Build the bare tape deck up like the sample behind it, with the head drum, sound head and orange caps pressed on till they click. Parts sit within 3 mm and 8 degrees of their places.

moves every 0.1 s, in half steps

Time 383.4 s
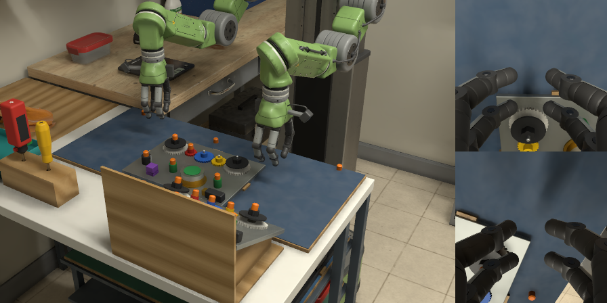C530 R452675606501600499513501599026t518479647i518521646m482521646r482479646e493637666 L529676545499600499447498415026t519521646i518479646m482479647r482521647e571634606

R473498550502464500500e504486527 L580500521e521504520
R473498550502464500500 L580500521
R473498550500464500500 L582502522
R473498550500466502500 L579502523
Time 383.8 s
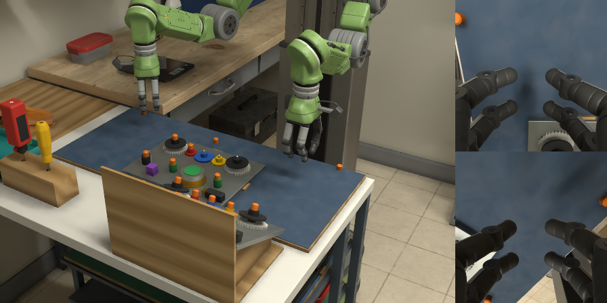C530 R446674617501600499486501599026t518479647i518521646m482521646r482479646e494635672 L546676550499600499447498415026t519521646i518479646m482479647r482521647e580636615

R475498551502466502500 L577502525
R475504553502464500500 L577506525
R475510551500464500500 L576510521
R476520547500466500500 L570520520
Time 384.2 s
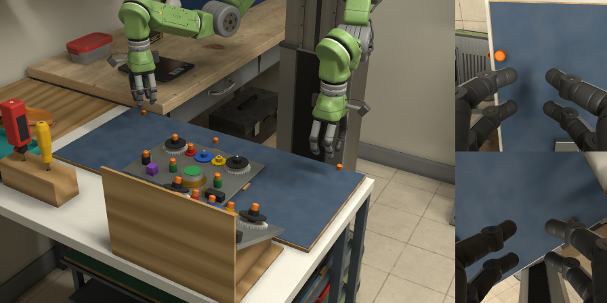C530 R440676629501600499460501591026t518479647i518521646m482521646r482479646e495634676 L563678554499600499447498415026t519521646i518479646m482479647r482521647e585636625

R479530543502466500500 L560534518
R482534538502470502500 L548540514
R484534534500478502500 L538536512
R489530531500488500500 L531526509
